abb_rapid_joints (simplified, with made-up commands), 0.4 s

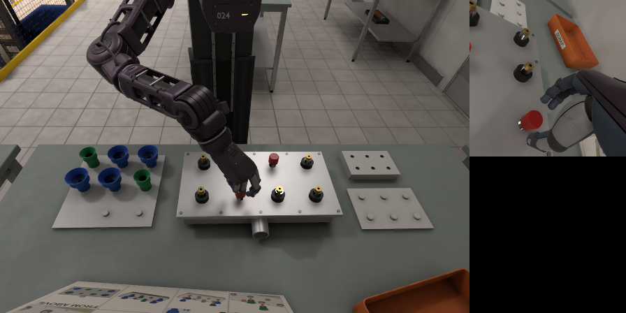R joints 63 34 -68 83 68 -56 -2, 582 -69 113, 0 0 -100, 70 72 0, 41, tips 13 13 105, 20 67 106, 6 66 106, -8 34 54, -18 33 48. Torso joints 742. Base. Camera 914 -160 583, -65 15 -74, 19 98 3
MoveAbsJ [63.0,33.5,-67.9,83.0,68.0,-56.4,-1.7], v10, fine, tool0;
g_MoveTo 41.1;
Set_thumb [12.8,12.8,105.0];
Set_index [19.9,66.6,105.6];
Set_middle [5.6,66.4,105.7];
Set_ring [-8.3,34.3,54.4];
Set_little [-18.4,33.4,47.7];
Set_torso [741.7];
Set_base [0.0,0.0,0.0];

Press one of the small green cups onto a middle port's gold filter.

MoveAbsJ [59.7,48.2,-64.5,95.3,71.5,-55.6,-4.7], v200, fine, tool0;
g_MoveTo 52.3;
Set_thumb [12.9,6.6,105.0];
Set_index [19.9,71.8,105.5];
Set_middle [5.5,71.6,105.6];
Set_ring [-8.3,34.5,55.4];
Set_little [-18.0,33.4,49.4];
Set_base [-0.1,-0.1,0.0];
